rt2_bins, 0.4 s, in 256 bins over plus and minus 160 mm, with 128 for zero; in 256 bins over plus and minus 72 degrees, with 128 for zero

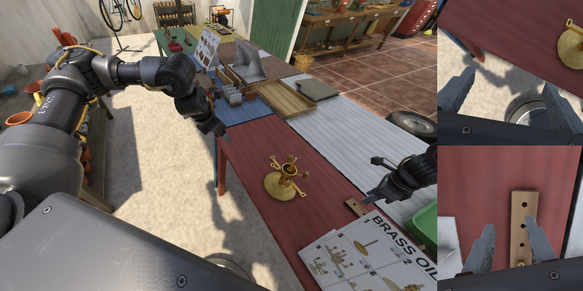R 564 -410 123, 2 8 -100, 86 -52 -2, 38. L 544 181 273, 42 -25 -87, -51 -86 0, 84. Base. Camera 123 28 710, 62 24 -75, 36 -93 0

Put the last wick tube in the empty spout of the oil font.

0 83 66 101 122 130 107 168 128 128 128 128 128 128 61 128 128 128
